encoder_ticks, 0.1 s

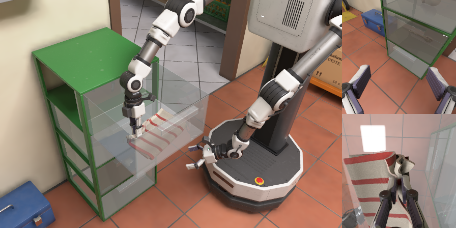R joints 87 -2 42 17 -42 -14, 707 -186 706, 8 20 -98, 7 -98 -19, 9. L joints 46 -15 36 -42 48 -1, 508 -73 498, 55 -70 -45, -79 -61 0, 96. Torso joints 657. Camera 1257 534 1580, -54 -53 -65, -72 69 4
3040,2027,2523,2239,1575,1888,9,2569,1877,2456,1572,2596,2041,96,657

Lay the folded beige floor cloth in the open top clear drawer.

3030,2028,2513,2247,1574,1882,4,2569,1877,2455,1572,2596,2041,96,657
